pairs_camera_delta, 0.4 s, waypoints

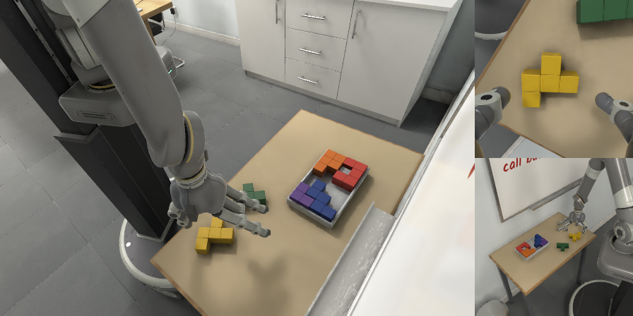R -59 152 636, 15 66 73, 98 -3 -17, 105, tips 0 -66 176, 30 119 162, 0 63 178, -30 125 157. Base. Camera 646, -12 -66 -74

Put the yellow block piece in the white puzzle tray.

position x=-2 y=+6 z=+6 rotation rx=+0.1 ry=+0.0 rz=+0.2 grip=+1 thumb thumb_x=+0 thumb_y=+1 thumb_z=+1 index index_x=+0 index_y=+2 index_z=-3 middle middle_x=+0 middle_y=+0 middle_z=+0 ring ring_x=+0 ring_y=+0 ring_z=+0 | base forward=+0 left=+0 turn_left=+0.0
